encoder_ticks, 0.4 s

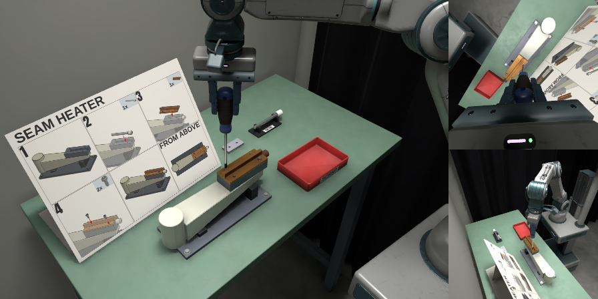R joints -17 27 37 67 -16 91 -90, 473 341 276, 0 0 -100, 64 77 0, 31. Torso joints 430. Camera -62 712 730, 62 -43 -66, -57 -82 -1
1859,2352,2472,2812,1868,3085,1024,31,430

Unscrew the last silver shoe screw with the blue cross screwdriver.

1787,2329,2347,2817,1927,3074,1624,22,430
